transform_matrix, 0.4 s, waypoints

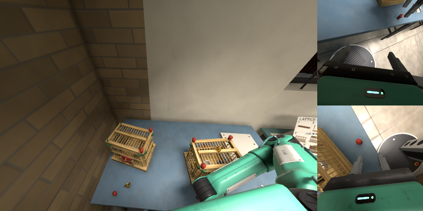R 167 -276 93, -18 -32 -93, -82 57 -4, 44. L 114 15 87, 30 -66 -69, -70 -64 32, 110. Base. Head -10 40. Camera 135 -15 812, 75 -13 -64, -17 -98 0
right matrix: -0.548 -0.818 -0.175 0.167 -0.755 0.574 -0.317 -0.276 0.360 -0.041 -0.932 0.093; gripper: 0.044
left matrix: 0.653 -0.697 0.296 0.114 -0.384 -0.641 -0.664 0.015 0.653 0.321 -0.686 0.087; gripper: 0.110
base: 0.000 0.000 0.000
head: -0.176 0.700

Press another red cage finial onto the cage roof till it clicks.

right matrix: -0.373 -0.914 -0.159 0.157 -0.836 0.406 -0.368 -0.335 0.401 -0.005 -0.916 0.060
left matrix: 0.653 -0.697 0.296 0.114 -0.384 -0.641 -0.664 0.015 0.653 0.320 -0.686 0.088
